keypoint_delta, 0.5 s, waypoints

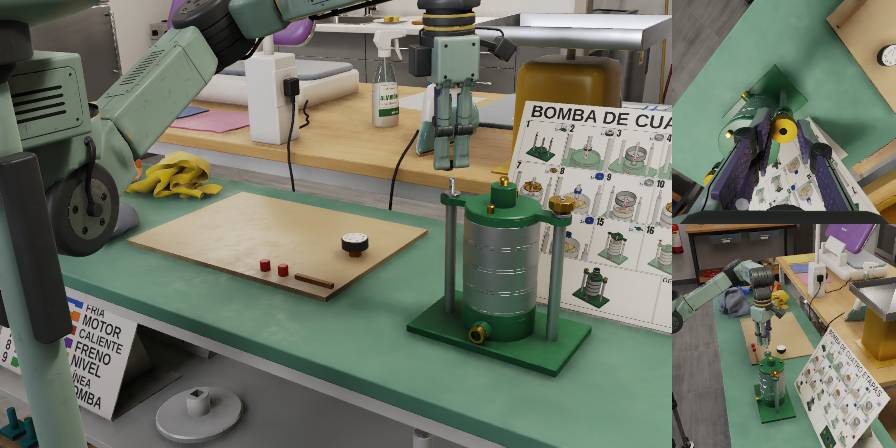R 134 248 900, 0 100 0, -17 0 98, 27. Base. Camera 495, -1 36 93, 100 4 0

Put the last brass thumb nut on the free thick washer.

R508515502499499507502499491 B500500500
